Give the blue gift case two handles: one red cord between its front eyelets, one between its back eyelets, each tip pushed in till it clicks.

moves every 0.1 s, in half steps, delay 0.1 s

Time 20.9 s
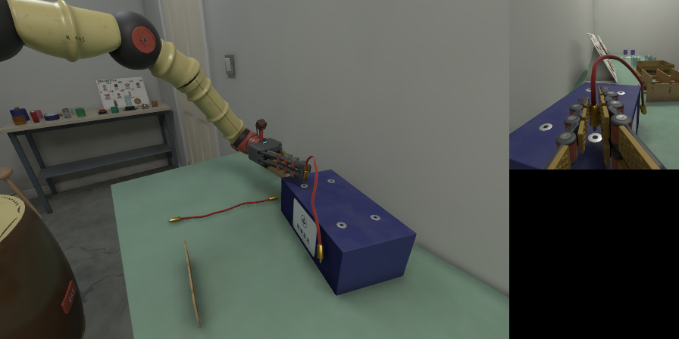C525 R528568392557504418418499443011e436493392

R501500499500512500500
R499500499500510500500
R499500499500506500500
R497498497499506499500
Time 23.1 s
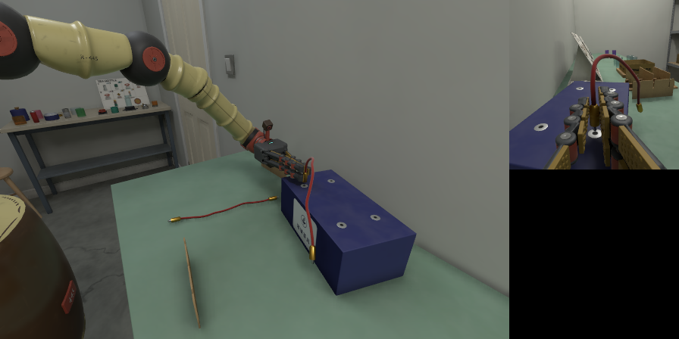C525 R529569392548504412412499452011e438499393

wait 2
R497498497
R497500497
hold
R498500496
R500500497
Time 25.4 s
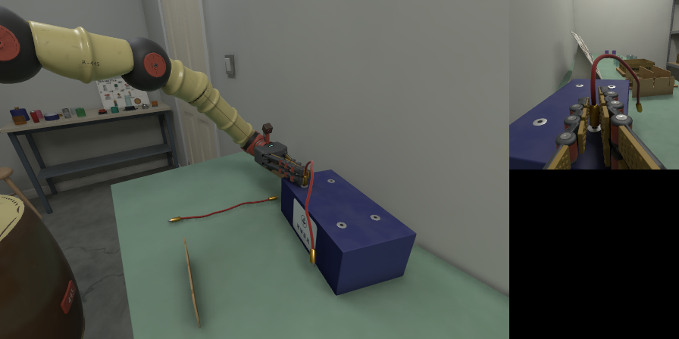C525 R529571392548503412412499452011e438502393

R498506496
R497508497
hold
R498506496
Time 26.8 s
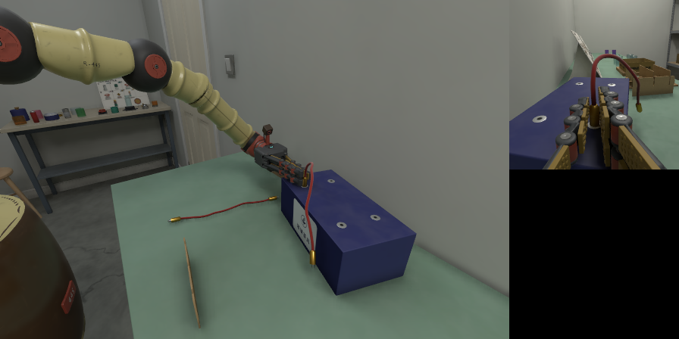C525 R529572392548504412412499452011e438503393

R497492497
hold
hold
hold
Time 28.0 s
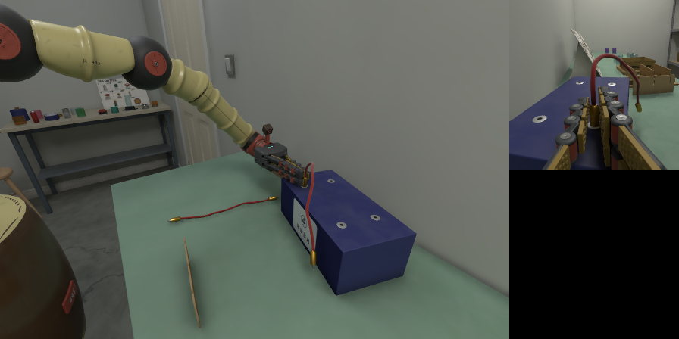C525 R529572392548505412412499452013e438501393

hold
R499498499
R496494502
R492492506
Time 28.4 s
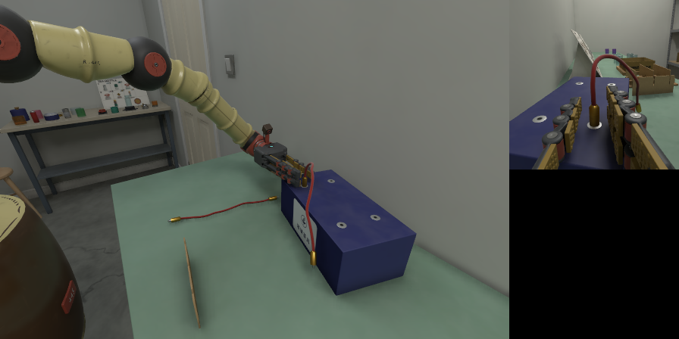C525 R529572392548504412412499452032e438502394

R489490512
R485488519
R485486525
R484484526
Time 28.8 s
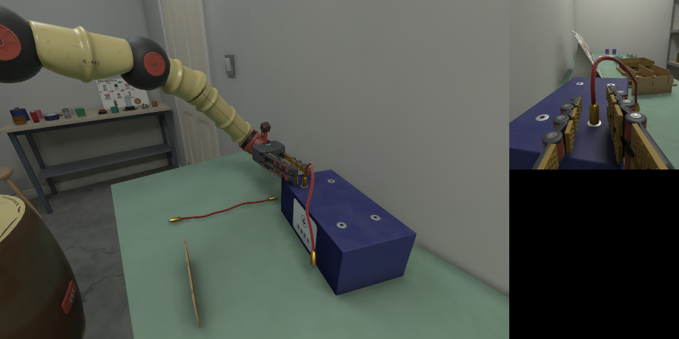C525 R526571396548504412412499452031e436502395

R484480526
R482478525
R485480522
R489484515
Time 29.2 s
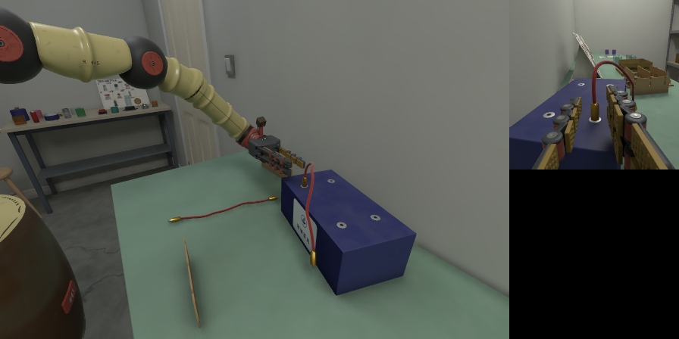C525 R523568402548504412412499452031e434501398

R493488510
R496490504
hold
hold
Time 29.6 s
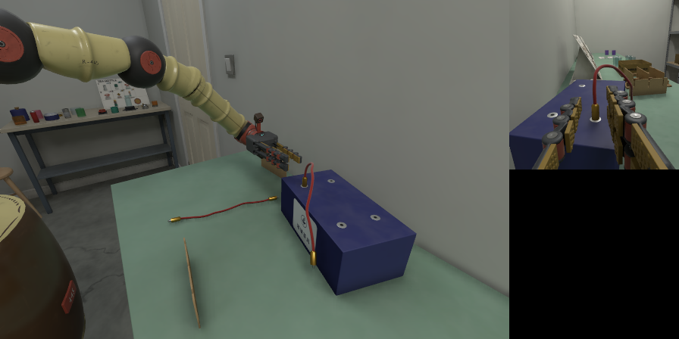C525 R522566404548504412412499452031e433501399

R497496497
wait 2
R493494493500498500500
R486494492497494503500
R480492489497490506500
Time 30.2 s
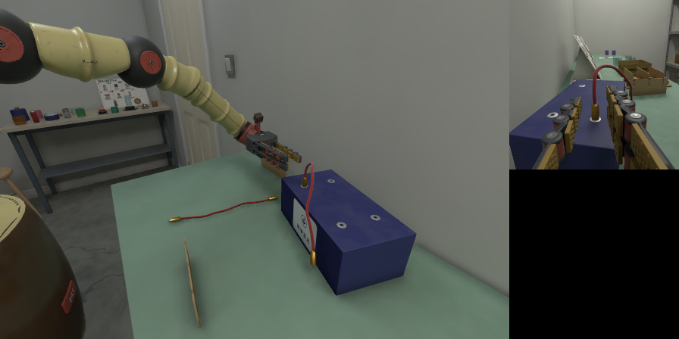C525 R522566404548504413413499452031e433500399

R474494487496486507500
R468492484496484510500
R463494482495480512503
R463494482493480513503
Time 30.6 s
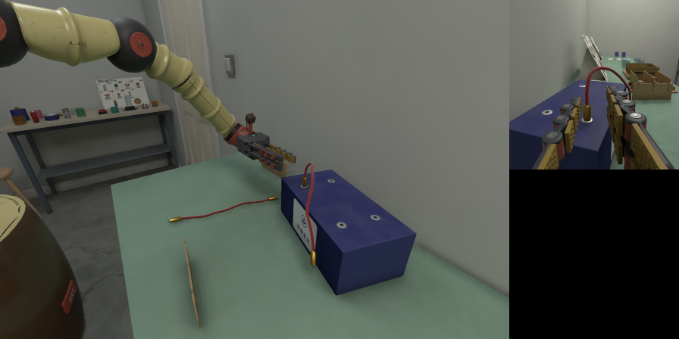C525 R517566402556504417418493444031e429491398

R463496482493480513503
R467498477493480513503
R471498473493480513497
R475504463493480513500
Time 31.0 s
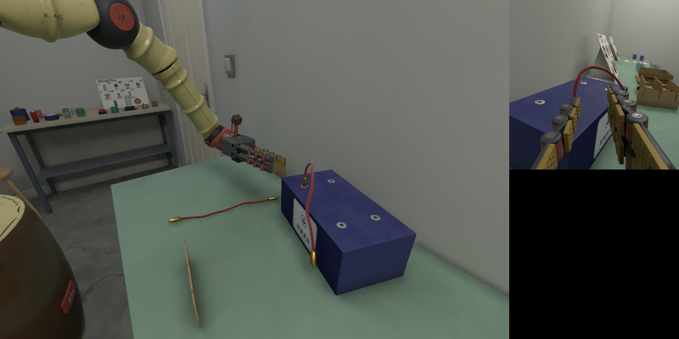C525 R509565398569506428430482431034e422476395

R477508457495480512500
R481512447495480512500
R485512443493480513500
R491514437493480513500
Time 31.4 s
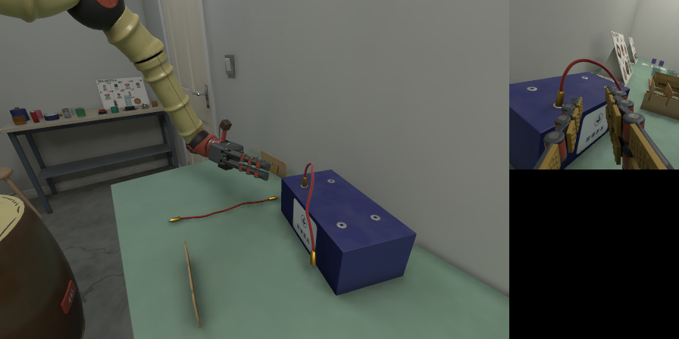C525 R505568389578509439443473423029e420468390

R494516437493480513500
R498516438493478513500
R498514441493478513500
R502514442495478514500
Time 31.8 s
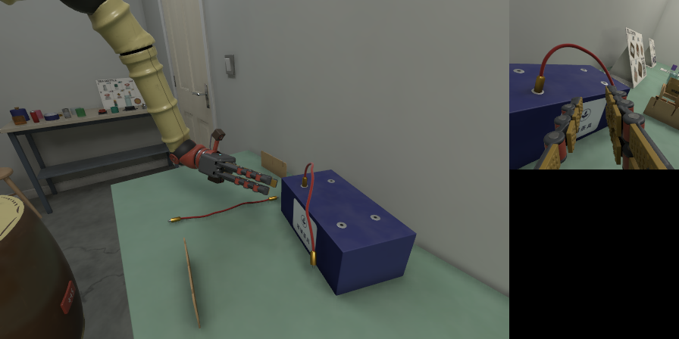C525 R505571378585513449456465417029e421464384

R504514443495478514500
R506514440492476514500
R508518436492476514500
R508520436493478513500
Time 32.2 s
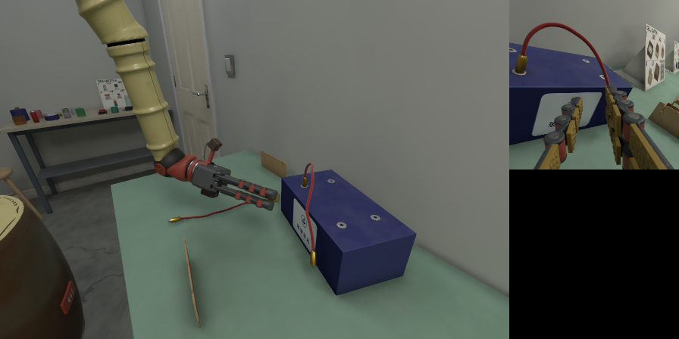C525 R506575365591520465476457413029e426459371

R509520437495478512500
R511518442495480512500
R515520446495482512500
R520522455495486509500
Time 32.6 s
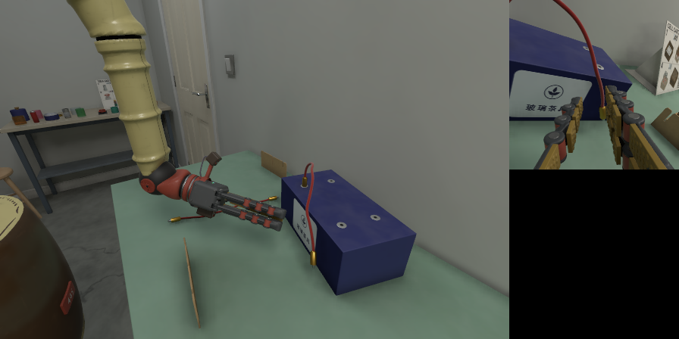C525 R508579355593526476491452413029e431458362

R523522464497488506500
R523522475499492504500
R521520481499494504500
R515516487
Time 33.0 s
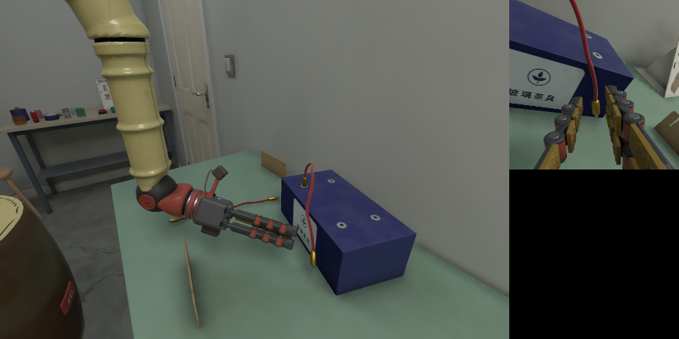C525 R513585347594530484501450414029e438460352

R511510488499496501500
hold
R501498496
hold
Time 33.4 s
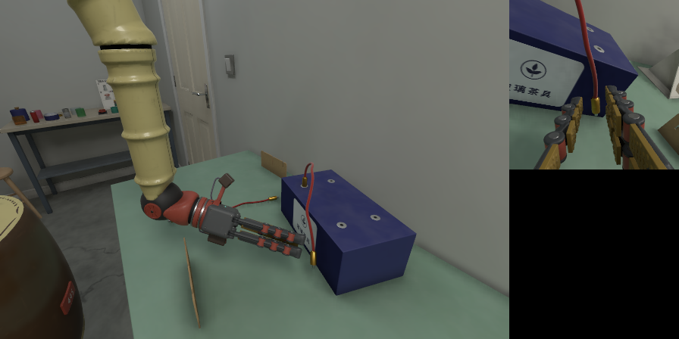C525 R515587346594531485504449414029e440462350

hold
R500498497500500500503
R504500496500500500497
R505500494
R505500494501500499496
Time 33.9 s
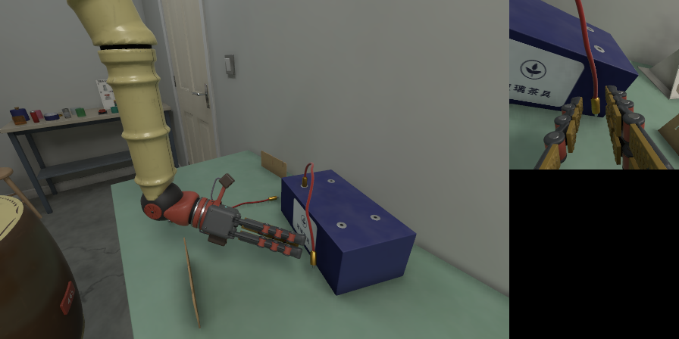C525 R516587346594531485504449414029e440462350

R508502494
R511502494501500499494
R514502494
R514502494
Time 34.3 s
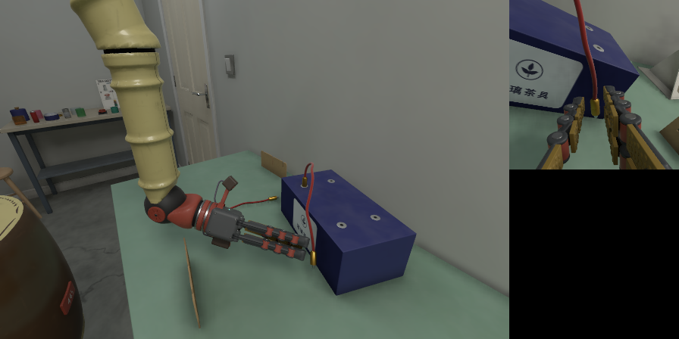C525 R518588345594531485503449414024e442464349

R514502494
R513502495
R513502495
R510502495
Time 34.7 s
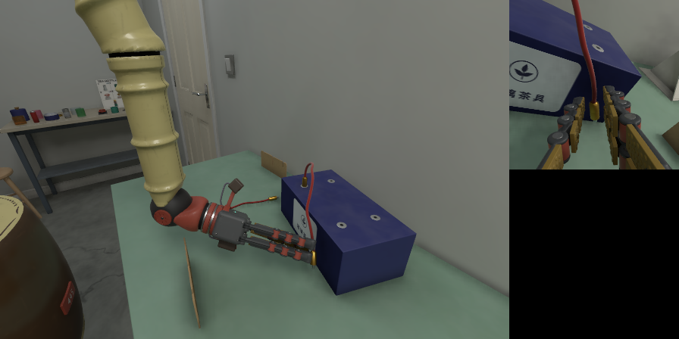C525 R521590344594531486503449414024e443465348

R510500495
R507498496
R506498497
R503498497
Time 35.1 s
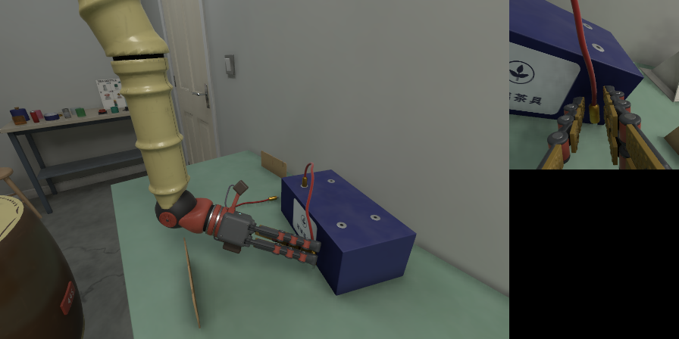C525 R523590344594530485503449414024e444466347

hold
hold
hold
R500496500
hold
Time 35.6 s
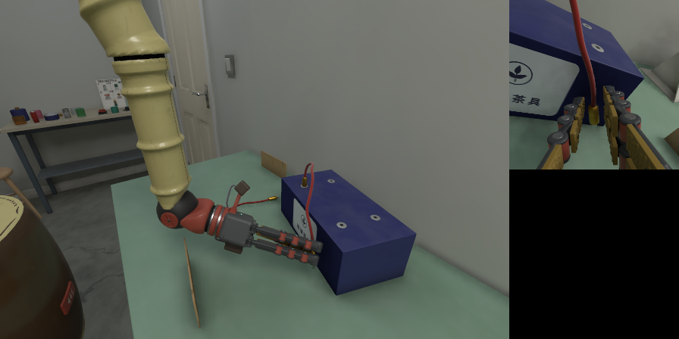C525 R524590344594531485503449414024e444466347

hold
hold
R499496499500500500483
hold
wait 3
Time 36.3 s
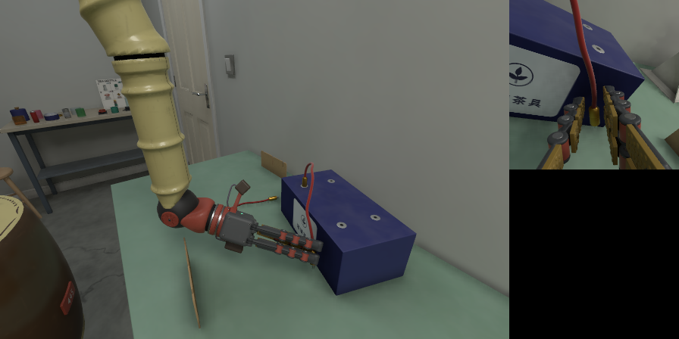C525 R524590344594531485503449414023e444466347

hold
hold
hold
hold
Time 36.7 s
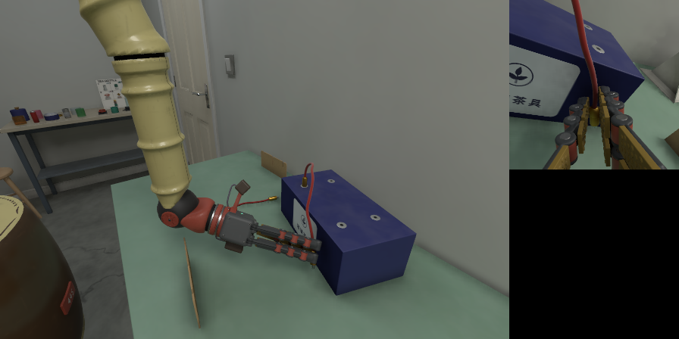C525 R524590344594531485503449414012e444466347

hold
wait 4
R497492497501500499500
R496486499503502500500
R496480499506502500500
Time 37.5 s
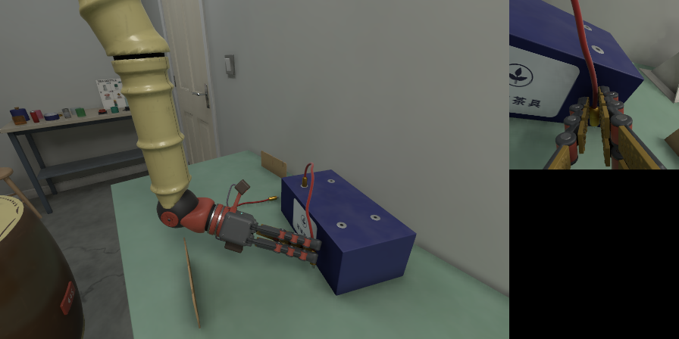C525 R523590344594530486503450414011e444465347

R494474500507502498500
R494470497510502498500
R497464497511502497500
R500464497513502498500
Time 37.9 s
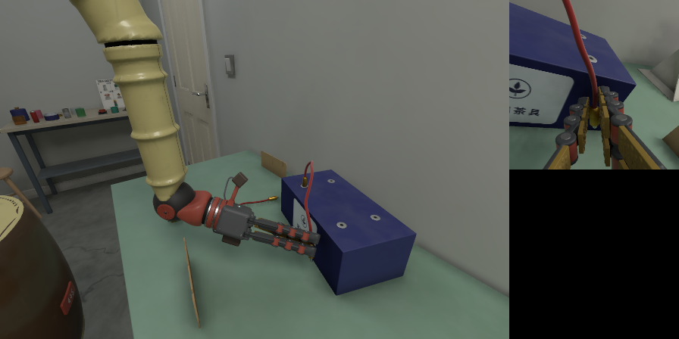C525 R523585344594531486501454411011e442461346

R499466499514502497500
R500464500514502497500
R501464499514504497500
R504464498517504497500
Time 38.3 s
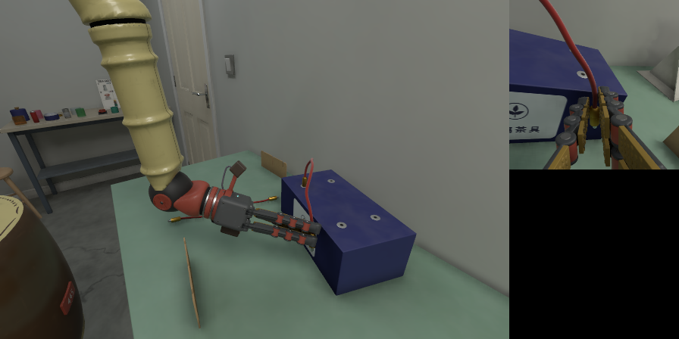C525 R523577344594530487499464407011e438454344

R503464500517504497500
R504466501517504497500
R507468501518504498500
R508472500520504496500
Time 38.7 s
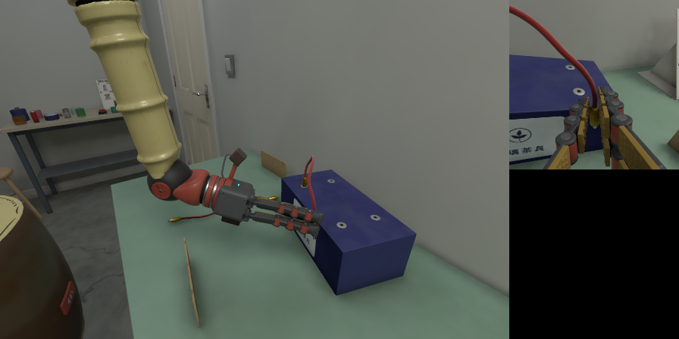C525 R524571345595530488496476403011e435449343

R510472501520504496500
R517474502518502495500
R523474505517502497500
R528478505517504497500
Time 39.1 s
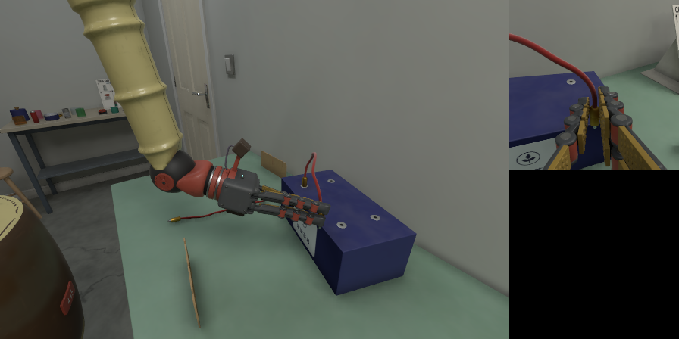C525 R528566345595529490493489401011e434447341

R533478506517504497500
R533486506514502497500
R530490506510502498500
R523500505
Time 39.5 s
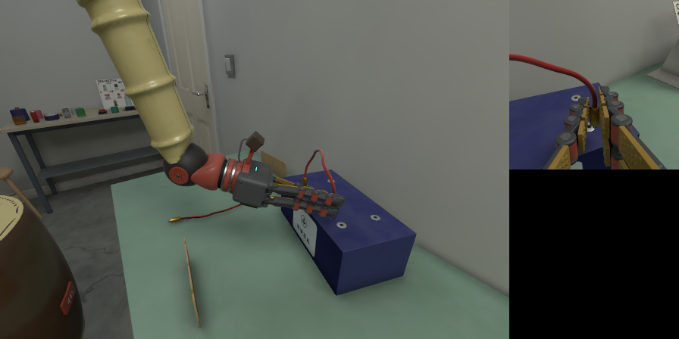C525 R534564347595528491491498400011e434446340

R517504505503500500500
R513510504
R510510501
R507510501
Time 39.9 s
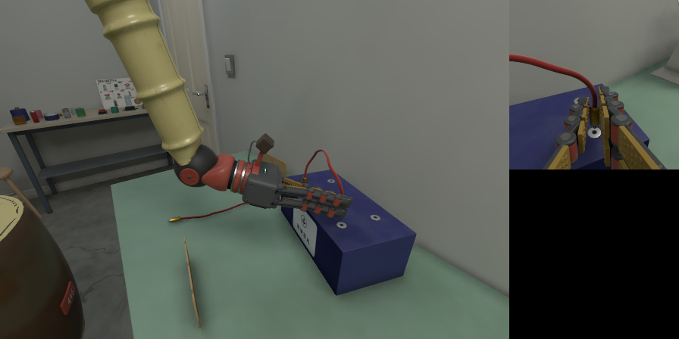C525 R538566348595528491491499400011e437449341

R503506500
R500502500
hold
hold
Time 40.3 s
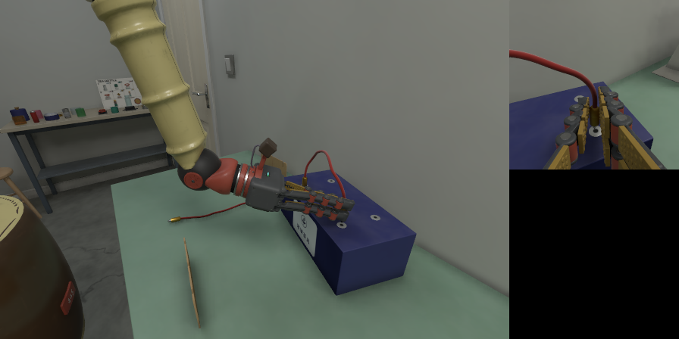C525 R538567348595528491491499400011e437450341

hold
R497498497
R497500497
R497502497
hold
R498500496
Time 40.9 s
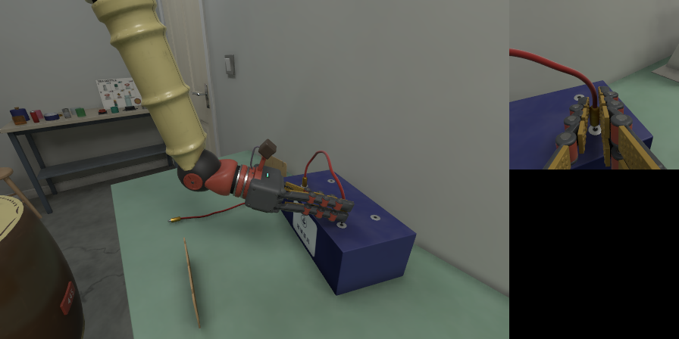C525 R538568348595528491491499400011e438450342

hold
R500500497
R499500499
R499500499
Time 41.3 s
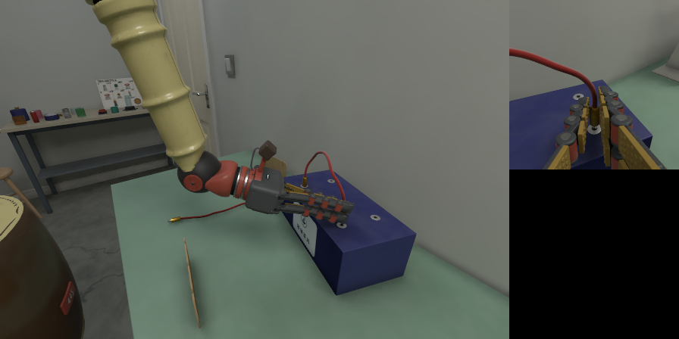C525 R538569348595528491491499400011e438451341

R499500499
R499500499
R497502497
R497502497
